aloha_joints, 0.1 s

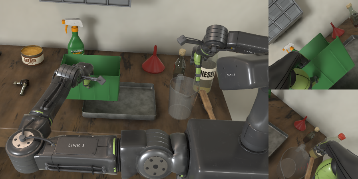R joints 111 11 -89 91 -106 88 -100, 504 46 229, 0 0 -100, 100 0 0, 96, tips 15 -12 123, 21 106 124, 4 106 125, -13 107 122, -28 104 102. L joints -14 85 20 106 79 -40 8, 502 447 140, 34 -5 -94, -93 14 -34, 0, tips 16 -39 124, 22 -53 125, 5 -51 124, -13 -48 122, -27 -51 109. Torso joints 405. Camera -480 301 876, 79 -3 -61, 1 -100 6
[-0.247, 1.479, 0.346, 1.851, 1.384, -0.702, 0.148, 0.00, 0.016, -0.039, 0.124, 0.022, -0.053, 0.125, 0.005, -0.051, 0.124, -0.013, -0.048, 0.122, -0.027, -0.051, 0.109, 1.935, 0.184, -1.551, 1.585, -1.847, 1.543, -1.737, 1.00, 0.015, -0.012, 0.123, 0.021, 0.106, 0.124, 0.004, 0.106, 0.125, -0.013, 0.107, 0.122, -0.028, 0.104, 0.102, 0.405]

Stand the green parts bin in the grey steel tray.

[-0.264, 1.597, 0.273, 1.986, 1.210, -0.620, 0.465, 0.00, 0.019, -0.070, 0.107, 0.019, -0.033, 0.116, 0.005, -0.044, 0.121, -0.012, -0.043, 0.119, -0.027, -0.051, 0.109, 1.937, 0.184, -1.550, 1.585, -1.846, 1.544, -1.738, 1.00, 0.015, -0.012, 0.123, 0.021, 0.106, 0.124, 0.004, 0.106, 0.125, -0.013, 0.107, 0.122, -0.028, 0.104, 0.102, 0.404]
